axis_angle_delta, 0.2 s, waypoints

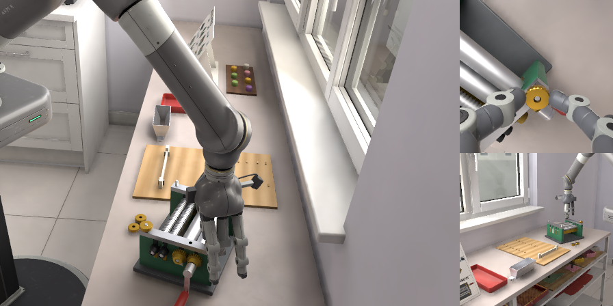R 661 85 149, 0 0 -100, 75 -66 0, 24, tips 0 -24 175, 30 98 175, 0 24 178, -30 95 176. Base. Camera 961 -597 858, -32 78 -54, 89 44 10

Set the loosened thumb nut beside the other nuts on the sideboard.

position: -0.1 0.0 0.0; rotation: -0.01 0.01 1.00 23.3; gripper: 1.0; thumb: 0.0 1.1 -0.4; index: 0.0 0.0 0.0; middle: 0.0 -1.7 -0.6; ring: 0.0 0.0 0.0
